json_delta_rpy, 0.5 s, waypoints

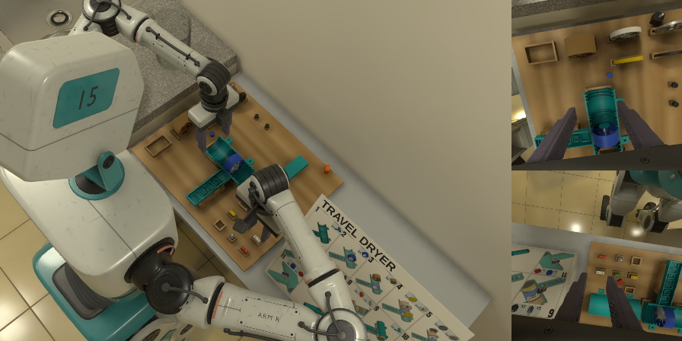R 304 -224 157, 0 0 -100, 1 100 0, 34. L 417 62 97, -1 -1 -100, 100 -2 -1, 72. Base. Camera -56 -466 1279, 37 29 -89, 72 -69 7

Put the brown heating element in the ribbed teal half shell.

{"right": {"position": {"x": -0.1, "y": -0.2, "z": 0.1}, "rotation": {"roll": -0.1, "pitch": 0.0, "yaw": 0.0}}, "left": {"position": {"x": -13.4, "y": 117.9, "z": -4.1}, "rotation": {"roll": 0.4, "pitch": -0.4, "yaw": 0.0}}}
